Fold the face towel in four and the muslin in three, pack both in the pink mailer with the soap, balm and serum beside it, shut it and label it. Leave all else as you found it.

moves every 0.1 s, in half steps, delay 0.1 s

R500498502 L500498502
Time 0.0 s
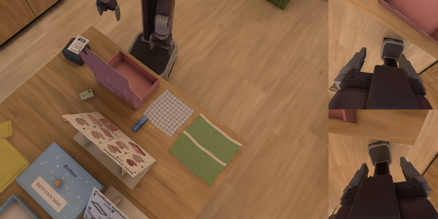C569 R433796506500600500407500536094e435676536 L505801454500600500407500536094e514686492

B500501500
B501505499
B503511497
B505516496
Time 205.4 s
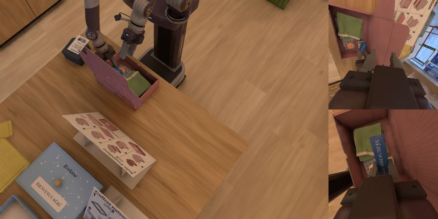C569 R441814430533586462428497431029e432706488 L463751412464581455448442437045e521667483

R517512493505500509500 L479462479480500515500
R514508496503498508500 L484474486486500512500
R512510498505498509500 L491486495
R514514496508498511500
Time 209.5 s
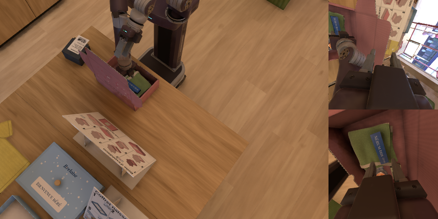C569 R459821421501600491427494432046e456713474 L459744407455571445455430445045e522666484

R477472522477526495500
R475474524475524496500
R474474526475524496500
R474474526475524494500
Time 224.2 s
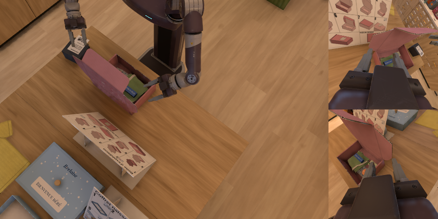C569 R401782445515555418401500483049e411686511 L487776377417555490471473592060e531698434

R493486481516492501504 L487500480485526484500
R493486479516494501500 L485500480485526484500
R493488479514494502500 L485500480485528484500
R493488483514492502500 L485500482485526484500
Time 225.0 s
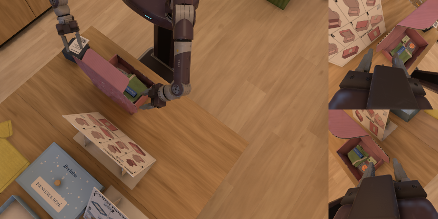C569 R398778436520572433404503474053e415682508 L482777368431572506503494600057e523703425

R500496500500500500495 L498498502
hold
hold
hold
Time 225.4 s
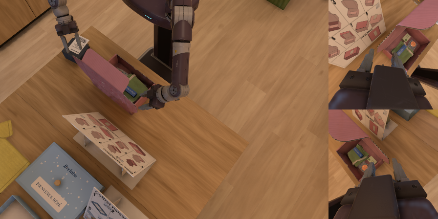C569 R398777435520573435404503473051e416682508 L481777367433573508507497600052e523703425

hold
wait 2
R499498506
hold
hold
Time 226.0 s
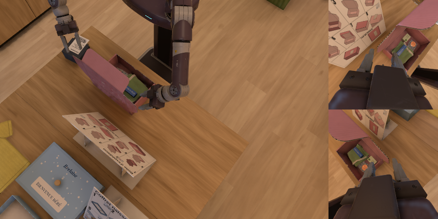C569 R397777436520573435404503473051e416682508 L481777367432573507507497600052e523703425

hold
R502506498500498500504 L493504505
R505514491 L484514504
R507522481 L478522503
R508528472 L472528504500500500504
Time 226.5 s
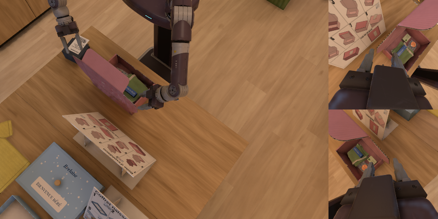C569 R398778435521574435404503472055e415683506 L480778368432573507507497600052e522704425

R508530470 L468530505
R510532472 L466532505
R510532474 L468530505
R508530474 L471530507
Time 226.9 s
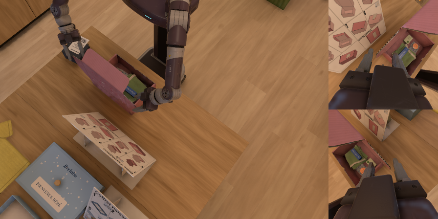C569 R399784429521574436404503472055e414689500 L474784368433573508507496600056e518708423

R507524479e497518482 L477524506e486524500
R504518487 L483516505500500500503
R503508495 L493506505
L499502504498500500495
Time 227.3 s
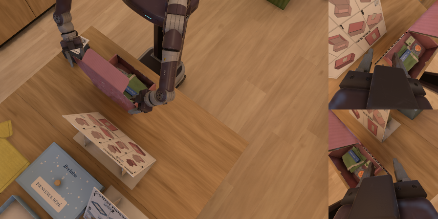C569 R401791423521574436404503472055e414694496 L468791368433573508508496600059e516712422

R501498504 L501498504
hold
hold
hold
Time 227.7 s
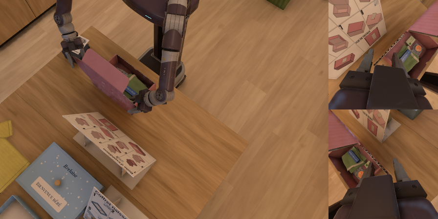C569 R401791423521574436404503472055e414694495 L467791369432573507508497600054e515712423

R501498504500500500491 L501498504500500500492
R503498506500500500482 L503498506500500500483
R503498508 L505496507
R503500508500500500490 L505496507500500500491
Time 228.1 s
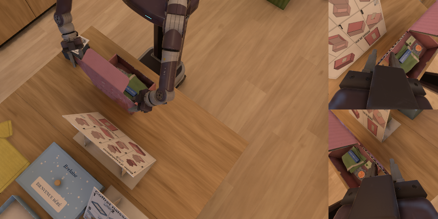C569 R401791423521574436404503472037e414694496 L468792369433573507508497600037e516712423

R504498510 L507496507
R506498511498502500490 L507498509500500500490
R508498515 L510496513
R511498517500500500491 L511496517500498500490
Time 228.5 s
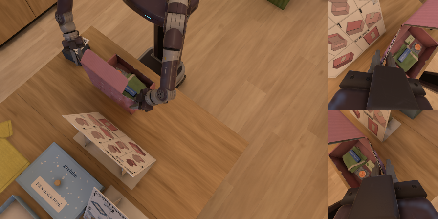C569 R403791424521573435404503473019e414693496 L469791370432573508508497600020e516711423

R515498516 L509496521
R517498516 L509498521
R516498512500506500500 L505496519500494498500
R513496506500512500500 L500496514500488498500
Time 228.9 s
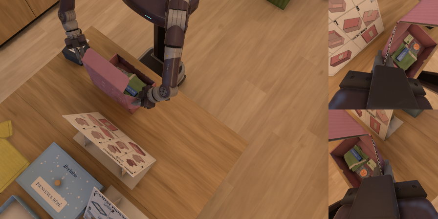C569 R405791427521573435404503472010e416692497 L471791373432573507507497600010e517709425

R510496502500520500500 L498496512500482500500
R510498500500524502500 L498498512500478500500
R510498502500526502500 L498498512500474498500
R510498502500526502500 L498496512500474498500
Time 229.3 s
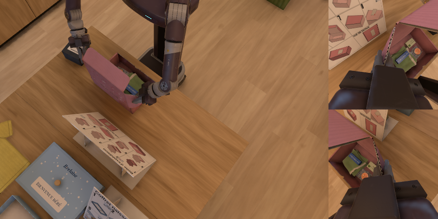C569 R408791427511573433401503487010e419690497 L471791376432574497493497600011e518705429

R509498503502526500500 L498496512498474500500
R509500503502526500500 L498496510498474500500
R508498501500526502500 L496496511500474498500
R510498500500526502500 L496496511500474498500
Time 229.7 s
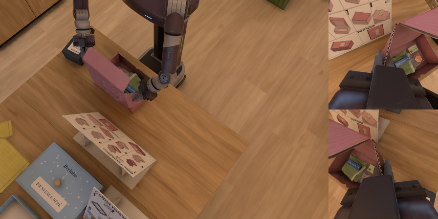C569 R409791428498574433400503506010e425688497 L471791377435574484474498596010e517700435

R510498500500526502500 L496496511500474498500
R508498501500526502500 L496496511500474500500
R506498501500522500500 L497496509500480500500
R506498501500516500500 L499496508500486500500
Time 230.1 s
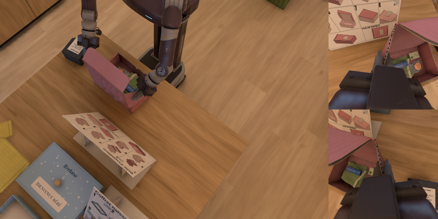C569 R411791427485574435403502525010e431688497 L470791379439574472456498590010e515697441

L499498506500492498500
hold
hold
hold
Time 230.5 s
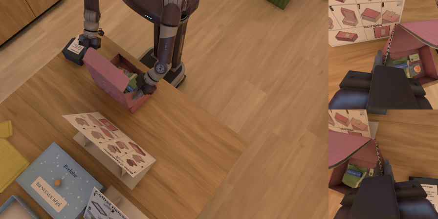C569 R411791427482574436404502529010e434688497 L470791379441575469452499588010e515696443

R500500502500500500503 L499498504500500500497
hold
R500498502500502500497 L500498502
R500498502500502500497
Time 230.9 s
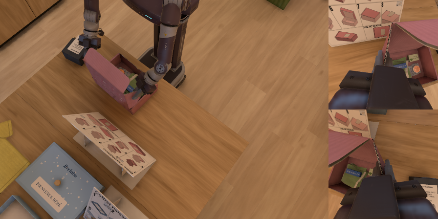C569 R411791427482574436404502529012e433688497 L470791380441575469452498588007e515696443

R499498504500500500497
R499498504500500500497
hold
hold
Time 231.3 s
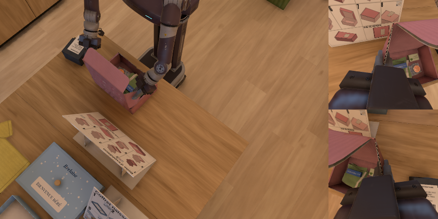C569 R412791427482574435404502529007e434688497 L470791380441575470452498588008e515696443

R499498504500502502497 L502498500498498500497
hold
L502498500
R501498504498506502500 L500498502498494502500
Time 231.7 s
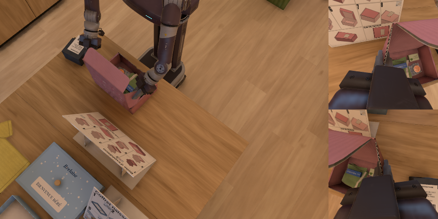C569 R412791427482574435404502529007e434688497 L470791380441575469453498588007e515697443

R503498506498510502500 L501498506496490503500
R505500509497514505500 L504500510495486505500
R507500509495518507500 L506500511493482505500
R510500511493520507500 L506500513491480507500
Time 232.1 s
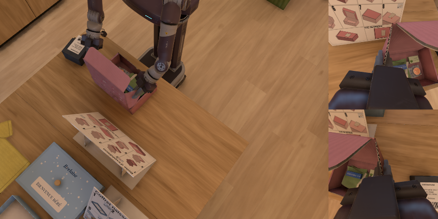C569 R413792428475572435407500536007e436688496 L470791381441572463447500585007e515697446

R512500510491522507500 L506500513491480507500
R514500512491522507500 L506502515491478507500
R514502512491522507500 L506502515491478509500e502514536
R514504512489522508500 L507502517491478509500
